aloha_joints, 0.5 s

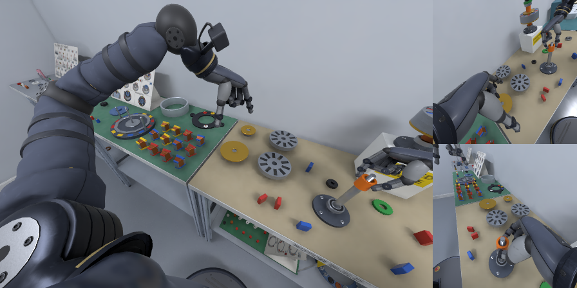R joints 106 64 -104 96 136 -60 -12, 500 -211 191, -37 40 -84, 73 68 0, 14, tips 15 26 124, 15 65 125, 7 45 63, -11 43 56, -22 42 51. L joints 104 60 -71 117 101 -76 40, 452 154 303, -12 -23 -97, -89 46 0, 72, tips 15 12 123, 15 -105 124, 6 -44 74, -10 -40 66, -22 -39 60. Torso joints 706. Base. Camera 123 39 522, 64 34 -69, 47 -88 0
[1.809, 1.045, -1.232, 2.046, 1.758, -1.326, 0.701, 0.75, 0.015, 0.012, 0.123, 0.015, -0.105, 0.124, 0.006, -0.044, 0.074, -0.010, -0.040, 0.066, -0.022, -0.039, 0.060, 1.847, 1.113, -1.814, 1.670, 2.381, -1.044, -0.203, 0.15, 0.015, 0.026, 0.124, 0.015, 0.065, 0.125, 0.007, 0.045, 0.063, -0.011, 0.043, 0.056, -0.022, 0.042, 0.051, 0.706, 0.000, 0.000, 0.000]

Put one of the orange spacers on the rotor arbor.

[1.825, 1.036, -1.225, 2.029, 1.772, -1.343, 0.698, 0.75, 0.015, 0.012, 0.123, 0.016, -0.106, 0.124, 0.006, -0.044, 0.074, -0.010, -0.040, 0.066, -0.021, -0.039, 0.060, 1.759, 1.105, -1.905, 1.674, 2.399, -0.913, -0.331, 0.00, 0.016, 0.045, 0.118, 0.018, 0.047, 0.119, 0.007, 0.045, 0.063, -0.011, 0.043, 0.056, -0.022, 0.042, 0.050, 0.697, 0.000, 0.000, 0.000]
